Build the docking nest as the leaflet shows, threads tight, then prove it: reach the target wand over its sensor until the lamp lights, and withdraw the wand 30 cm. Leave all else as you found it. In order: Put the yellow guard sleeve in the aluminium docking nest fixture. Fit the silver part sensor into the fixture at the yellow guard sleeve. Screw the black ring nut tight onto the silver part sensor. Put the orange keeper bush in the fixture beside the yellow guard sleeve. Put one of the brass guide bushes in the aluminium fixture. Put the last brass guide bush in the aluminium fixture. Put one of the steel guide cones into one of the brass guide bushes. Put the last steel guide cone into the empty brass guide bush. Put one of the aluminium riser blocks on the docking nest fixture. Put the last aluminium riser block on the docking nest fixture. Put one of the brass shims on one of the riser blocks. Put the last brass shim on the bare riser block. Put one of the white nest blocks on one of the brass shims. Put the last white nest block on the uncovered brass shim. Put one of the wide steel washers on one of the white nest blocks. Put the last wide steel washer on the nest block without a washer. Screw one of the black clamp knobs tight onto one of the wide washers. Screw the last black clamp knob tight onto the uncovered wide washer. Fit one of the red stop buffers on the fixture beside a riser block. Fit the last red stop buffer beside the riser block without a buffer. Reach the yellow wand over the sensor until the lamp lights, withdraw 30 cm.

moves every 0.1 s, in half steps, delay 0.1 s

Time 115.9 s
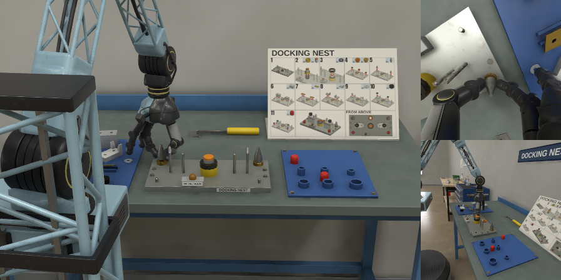C524 R467678629499600500416499554018t500478675i530595676m500519677r470595676e445516563

R500510500
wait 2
R500502500t500509497m500487495
Rt500503499m500495499
Rt500499500m500501500
hold
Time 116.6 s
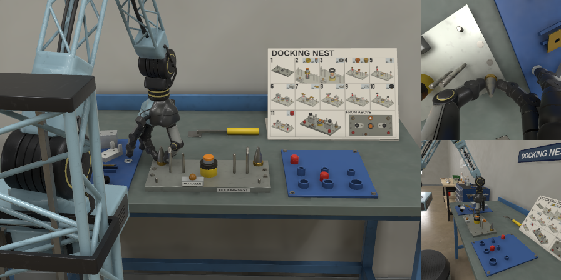C524 R467679629499600500416499554021t500477675i530595676m500521677r470595676e446517564

Rt500499500m500501500
Rt500499500
Rt500497500m500502500
Rt500495500m500504500
hold
Ri500512494m500504500r500512494
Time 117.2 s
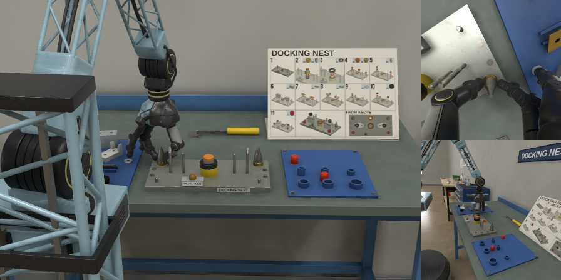C524 R467680629499600500416499554025t500474675i530595676m500523677r470595676e446517564

R500496500i500517491r500519489
R500482500t500499501i500520488m500502501r500523485
R499460501t500497501i500516489m500503501r500516489
R491434508500506500500t500494501i500514490m500506501r500512491
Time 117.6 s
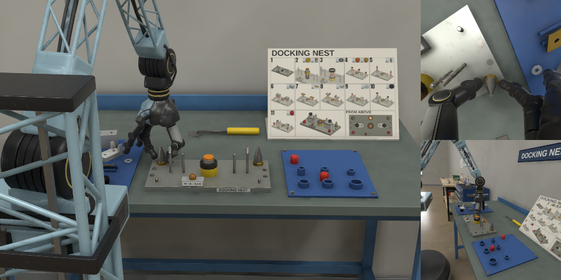C524 R467679629499600500416499554032t500471675i530610669m500527677r470611668e446517563

R478416518500512500500t500491500i500510492m500509500r500507494
R458418535500524500500r500505496
R439434550500534500500
R423460563497542500500
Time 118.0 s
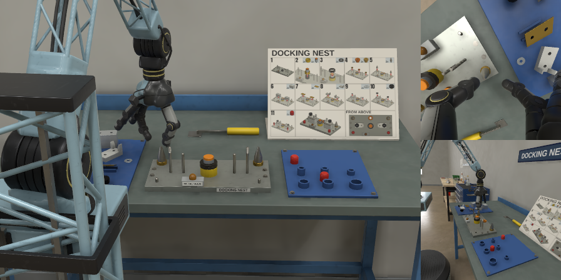C524 R463664632499600501421499561047t500464676i530623658m500534678r470623658e440511555

R416482567497546500500e450512536
R413502570500548500500
R413514570500550500500
R415524569500548500500
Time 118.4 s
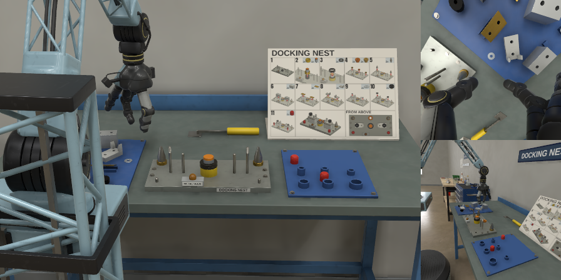C524 R447659645500600500443500582051t500462676i530624657m500536678r470624657e430513560

R416530567500548500500
R417534566501546499500
R423534560501542499500
R441532549501532501500
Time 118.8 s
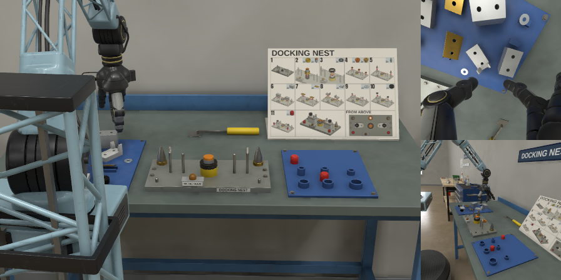C524 R430664659500600500474501597051t500462676i530624657m500536678r470624657e420520572

R458524532501522501500
R481512515501512501500
hold
hold
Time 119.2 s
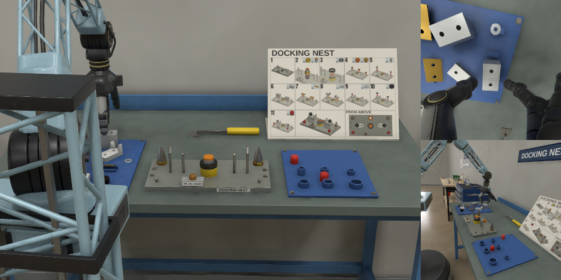C524 R420669666500600499492501600051t500462676i530624657m500536678r470624657e414525579

hold
hold
R500516500
R503532500
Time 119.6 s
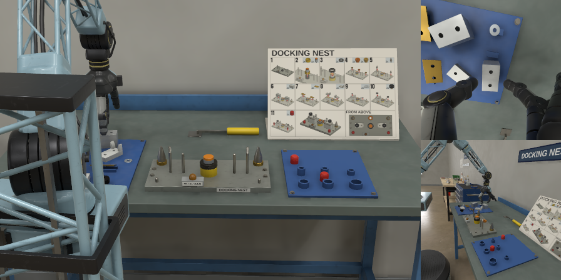C524 R420669666500600500492500600051t500462676i530624657m500536678r470624657e414525579

R503542500
R500536500
R500520500
R500508500
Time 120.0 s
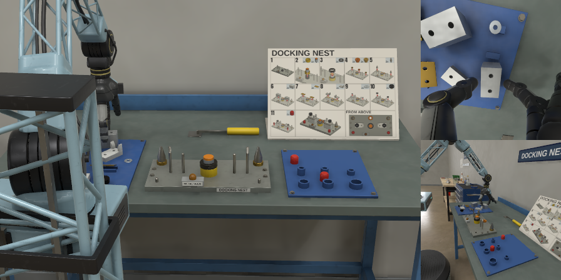C524 R421676666500600500492500600051t500462676i530624657m500536678r470624657e415528582

hold
Rt500501500m500498500
Rt500505500m500495500
Rt500508500m500491500
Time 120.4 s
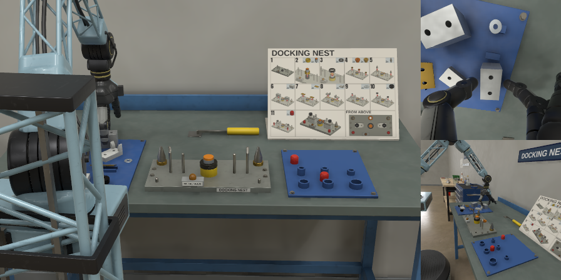C524 R421677666500600500492500600051t500462676i530624657m500536678r470624657e415528583

Rt500511500m500489500
Rt500503499m500496499
Rt500512497i500496504m500482494r500496504
Rt500522492i500493506m500466485r500493506
